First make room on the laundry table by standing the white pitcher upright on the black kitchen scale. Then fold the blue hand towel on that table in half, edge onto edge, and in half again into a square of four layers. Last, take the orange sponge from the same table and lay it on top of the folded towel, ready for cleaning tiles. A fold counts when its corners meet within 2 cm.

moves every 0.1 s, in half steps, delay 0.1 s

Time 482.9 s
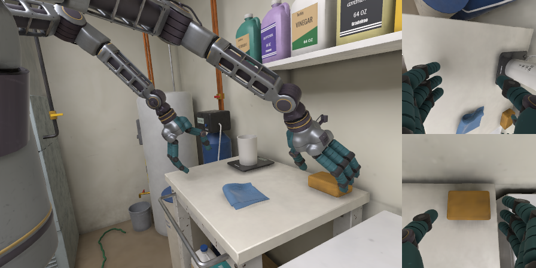C511 R614586455547585523544500410158t500406732i537592735m500592735r463592735e484441439 L488578523543588520580453538140t500586732i537418735m500418735r463418735e378419479

R522530513t500499500i500500499m500502500r500500499
R515520508t500503500i500499500m500501500r500499500
R509510505t500501500i500497500m500496500r500497500
R503502503t500503499m500497499
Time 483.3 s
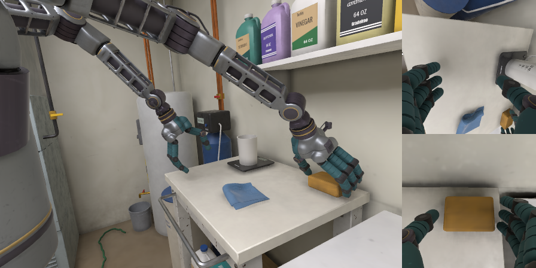C511 R620592458547585523545500410150t500409732i537587734m500588735r463587734e489450435 L487577523542588520580453538140t500586732i537418735m500418735r463418735e378419479

Rt500504500i500495500m500496500r500495500
Rt500501500i500499500m500501500r500499500
Rt500502500i500499500m500499500r500499500
Rt500501500i500498500m500498500r500497500
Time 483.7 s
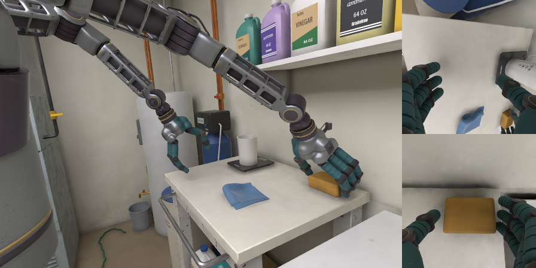C511 R620593458548585524545500411145t500412732i537583734m500585735r463583734e489450435 L487577523542588520580453538140t500586732i537418735m500418735r463418735e377419479

Rt500506500i500492500m500492500r500492500
Rt500511500i500488500m500488500r500488500
Rt500512500i500488500m500488500r500487500
Ri500488500m500488500r500488500
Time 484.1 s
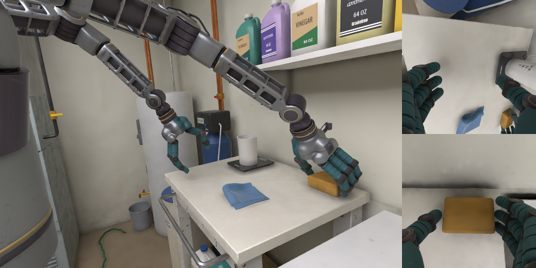C511 R620593458548585524545500411126t500420732i537573734m500574735r463572734e489450435 L487577523542588520580453538140t500586732i537418735m500418735r463418735e378419479

Rt500506500i500495500m500490500r500495500
Rt500506500i500495500m500495500r500495500
Rt500508500i500497500m500496500
Rt500499500i500499500m500499500r500499500
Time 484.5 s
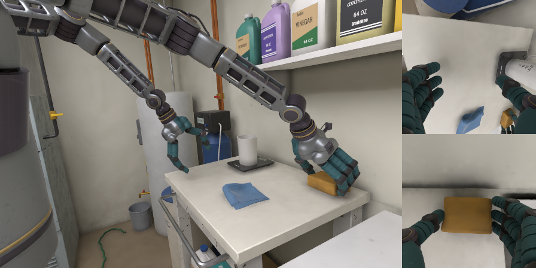C511 R620593458548585524545500411113t500426732i537566734m500567735r463566734e489450435 L487577523542588520580453538140t500586732i537418735m500418735r463418735e378419479

Rt500502500i500497500m500496500r500497500
Rt500504500i500496500m500494500r500495500
hold
Ri500497500
Rt500505500i500497500m500495500r500496500
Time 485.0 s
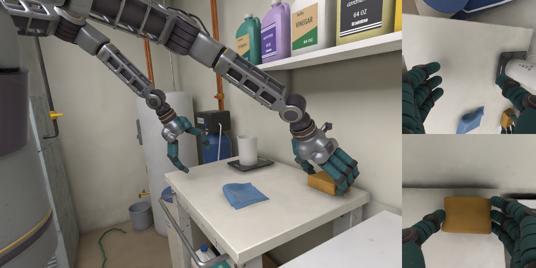C511 R620593458548585524545500411107t500428732i537561734m500563735r463563735e489450435 L487577523542588520580453538140t500586732i537418735m500418735r463418735e378419479

Rt500505500i500497500r500496500
Rt500505500i500497500r500495500
Rt500505500i500497500m500495500
Rr500496500
Rt500503500
R494494500
Rt500502500
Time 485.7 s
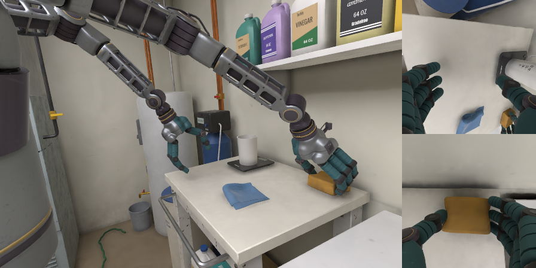C511 R620593458548585524545500411101t500431732i537558735m500560735r463560735e489450435 L487577523542588520580453538140t500586732i537418735m500418735r463418735e377419479

Rt500501500
R496496498
hold
R493490498
R489478499m500498500
R479460500
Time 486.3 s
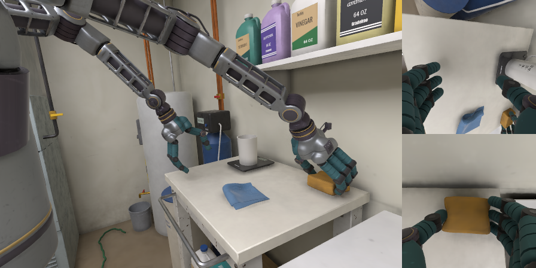C511 R619592458548585524545500410100t500431732i537558735m500559735r463559735e488449436 L487577523542588520580453538140t500586732i537418735m500418735r463418735e377419479

R467442499
R451438497
R429448499
R408470499e421484546
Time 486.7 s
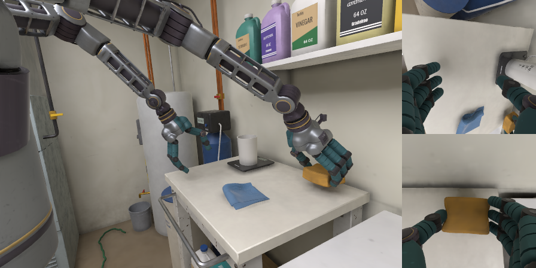C511 R612581458548584525545500411100t500431732i537558735m500559735r463559735e479438442 L487577523542588520580453538140t500586732i537418735m500418735r463418735e377419479

R396486501e393526553
R392498502e372562553
R393498503498500501500e376562542 L496496498
R393500501
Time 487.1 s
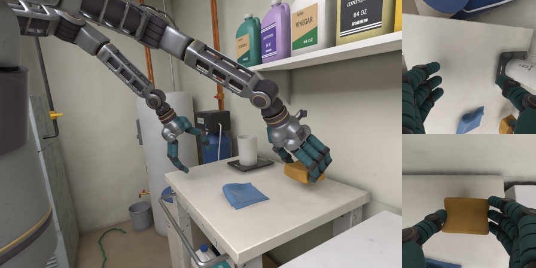C511 R594578459548584525545501411100t500431732i537558735m500559735r463559735e461442451 L488577523543588520580453538140t500586732i537418735m500418735r463418735e377419479

R396494501
R392500499
R391502500 L497498497
R390500503498498501500 L497496497
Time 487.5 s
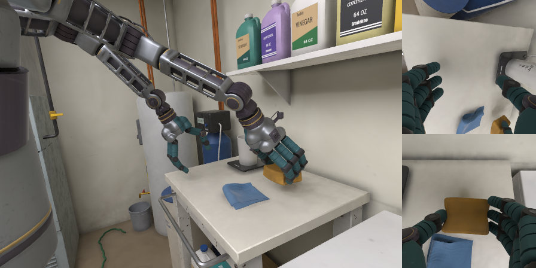C511 R570578459548584525545500411100t500431732i537558735m500559735r463559735e433445458 L487577523542588520580453538140t500586732i537418735m500418735r463418735e377419479

R389500502
R395504499
R403510500
R422522500
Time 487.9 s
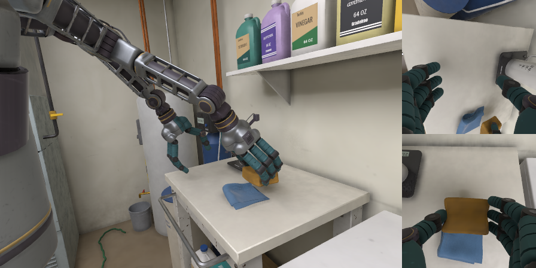C511 R551578460548584525546500411100t500431732i537558735m500559735r463559735e417445458 L487577523543588520580453538140t500586732i537418735m500418735r463418735e378419479

R449530501
R470536499
R482536500
R486530499
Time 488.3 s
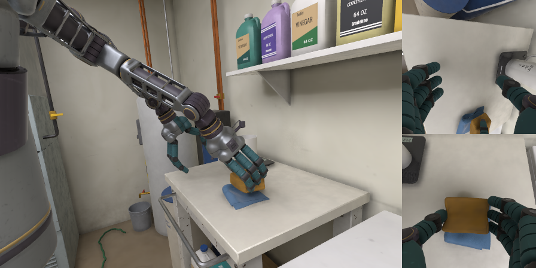C511 R539584460548584524545500411100t500431732i537558735m500559735r463559735e407449457 L487577523543588520580453538140t500586732i537418735m500418735r463418735e378419479

R490520498 L497496497
R493508498
hold
hold
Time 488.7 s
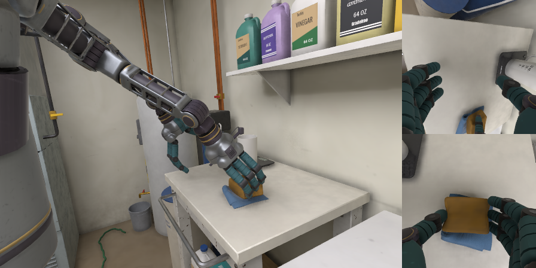C511 R537590460548585524545500411100t500431732i537558735m500559735r463559735e406453457 L487577523543588520580453538140t500586732i537418735m500418735r463418735e378419479

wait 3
R499496498
hold
hold
R499496498
hold
Rt500501500r500499500
Rt500496500i500506500m500505500r500505500
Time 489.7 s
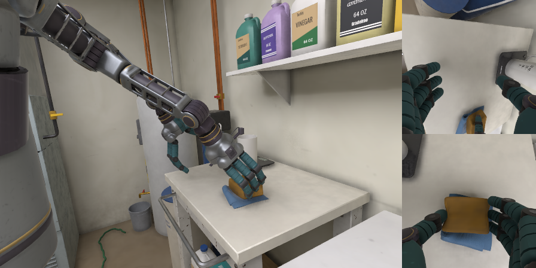C511 R537590460547585524546500411100t500431732i537558735m500559735r463559735e406453457 L487577523543588520580453538140t500586732i537418735m500418735r463418735e378419479

Rt500488500i500518500m500517500r500517500
Rt500483500i500525500m500524500r500524500
Rt500485500i500521500m500520499r500520500
hold
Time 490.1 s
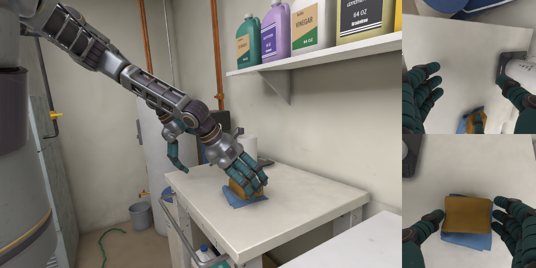C511 R537590460547585524546500411135t500417732i537580735m500580735r463580735e406453457 L487577523543588520580453538140t500586732i537418735m500418735r463418735e378419479

Rt500496500
hold
Rm500501500
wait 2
Re495516497
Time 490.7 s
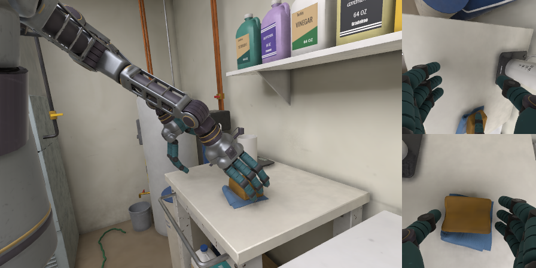C511 R537590460547585524546500411142t500414732i537584735m500584734r463583735e406453457 L487577523543588520580453538140t500586732i537418735m500418735r463418735e378419479

Re484530493
Re478540490
Re476546486
Re474550485
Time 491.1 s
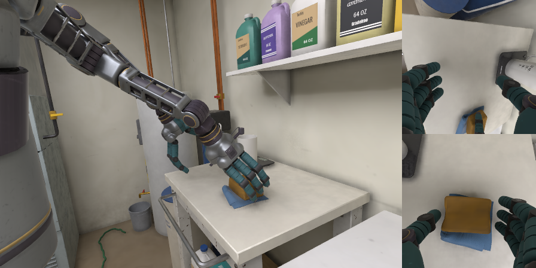C511 R537590460547585524545500411143t500413732i537584735m500584734r463583735e403458456 L487577523542588520580453538140t500586732i537418735m500418735r463418735e378419479

Re476550484
Rr500501500e475550482
R496488501t500495500i500505500m500505500r500506500
R493480498
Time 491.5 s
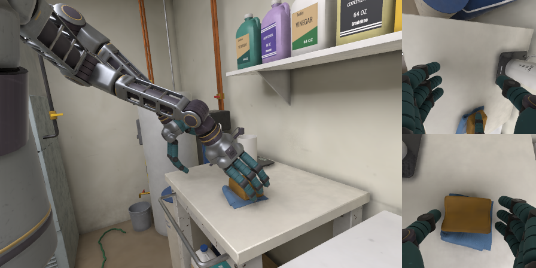C511 R537590460547585524545500411143t500413732i537584735m500584735r463584735e396468452 L487577523543588520580453538140t500586732i537418735m500418735r463418735e378419479

R488462495e495470507
R481448490
R471436488
R462436482
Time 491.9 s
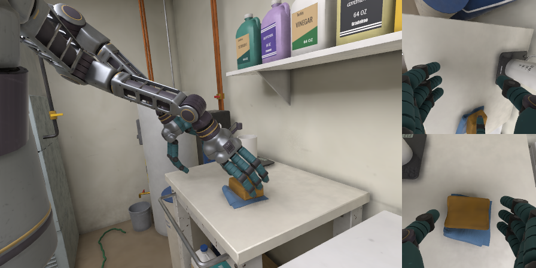C511 R535583459547585525546500411151t500409732i537589735m500589735r463589735e394463453 L487577523542588520580453538140t500586732i537418735m500418735r463418735e378419479

R448438476
R435442469
R429448465e428482479
R429452465e416514466
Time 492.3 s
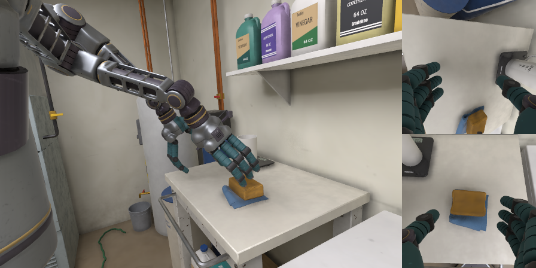C511 R524570454548584525546500411152t500409732i537589735m500589735r463589735e378454450 L487578523542588520580453538140t500586732i537418735m500418735r463418735e378420479

R442462471e431520467
R459472479e459506479
R480486488
R492496496
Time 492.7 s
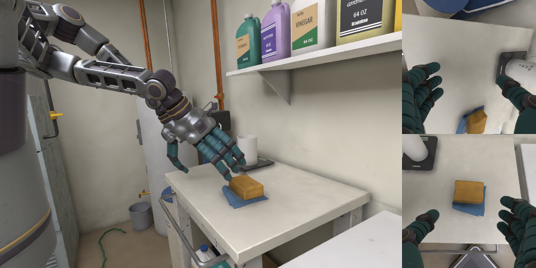C511 R513562448548584524545500411152t500409732i537589735m500589735r463589735e366457444 L487577523543588520580453538140t500586732i537418735m500418735r463418735e377420479

hold
hold
hold
hold
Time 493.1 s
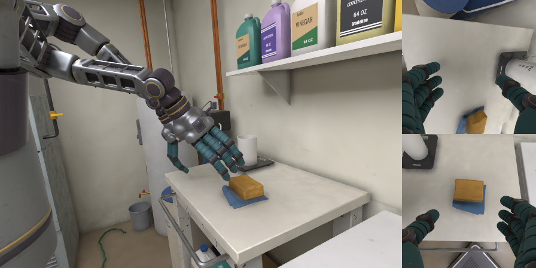C511 R513563449547585524546500411152t500409732i537589735m500589735r463589735e366456445 L487577523543588520580453538140t500586732i537418735m500418735r463418735e378419479

hold
hold
hold
hold
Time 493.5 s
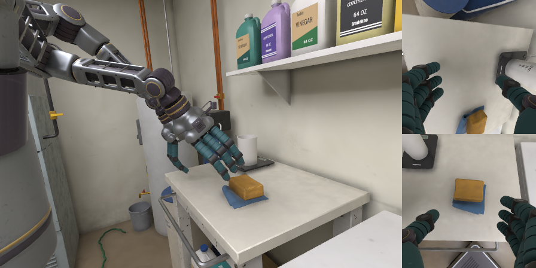C511 R513563449547585524546500411152t500409732i537589735m500589735r463589735e366456445 L487577523543588520580453538140t500586732i537418735m500418735r463418735e378419479

hold
hold
hold
hold
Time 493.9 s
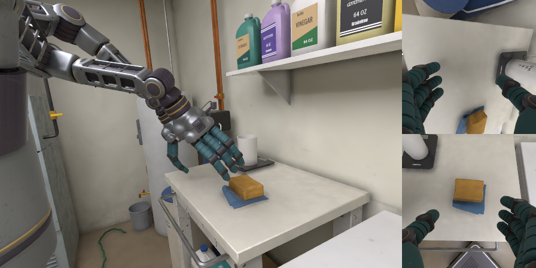C511 R513563449547585524546500411152t500409732i537589735m500589735r463589735e366456445 L487577523543588520580453538140t500586732i537418735m500418735r463418735e378419479

done
